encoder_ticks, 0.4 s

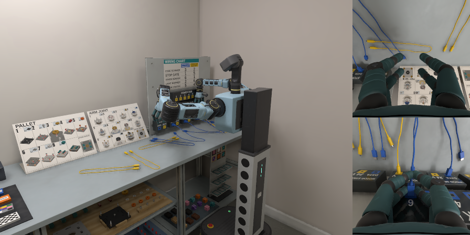R joints 110 33 -110 59 108 -89 -70, 599 -266 183, 3 0 -100, -6 100 0, 0, tips 19 -1 131, 19 8 133, -19 12 130, -19 -14 130. L joints 132 84 -114 123 93 -91 -52, 422 341 207, 27 0 -96, 0 100 0, 31, tips 19 24 132, 19 -23 132, -19 -24 132, -19 23 132. Torso joints 679. Base. Camera -796 1302 626, 71 -65 -25, -68 -73 -2
3296,2423,793,2721,3279,1037,1251,0,19,-1,131,19,8,133,-19,12,130,-19,-14,130,3552,3006,751,3448,3109,1017,1459,31,19,24,132,19,-23,132,-19,-24,132,-19,23,132,679,0,0,2048

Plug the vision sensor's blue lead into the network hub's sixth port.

3292,2415,794,2703,3277,1042,1243,0,19,26,111,19,-33,99,-19,-26,104,-19,23,104,3550,3002,749,3443,3109,1020,1458,112,19,66,131,19,-66,131,-19,-66,131,-19,66,131,679,0,0,2048
